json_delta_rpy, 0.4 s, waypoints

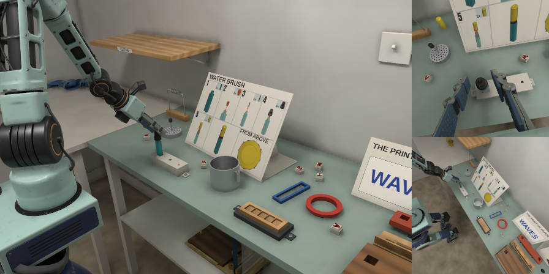R 482 168 139, 63 0 -77, 1 -100 0, 48. Base. Camera -188 -777 638, 63 65 -43, 70 -72 -7

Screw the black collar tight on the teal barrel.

{"arm": {"position": {"x": 6.0, "y": 0.8, "z": -2.7}, "rotation": {"roll": 0.0, "pitch": 15.9, "yaw": -0.1}}, "base": {"forward": 0.2, "left": 0.0, "turn_left": 0.0}}
